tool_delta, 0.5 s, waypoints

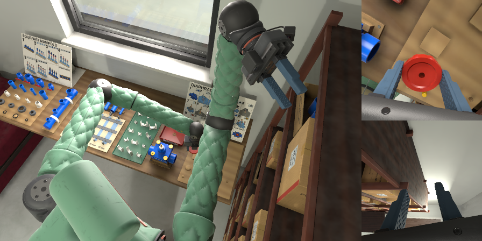R 216 392 313, 41 13 -90, 19 -98 -5, 40. L 86 1339 676, 0 100 1, 100 0 -3, 55. Base. Camera 1482, 1 84 55, 100 -1 0

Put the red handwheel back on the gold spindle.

R499500499 L529320427501499452491 B500500500
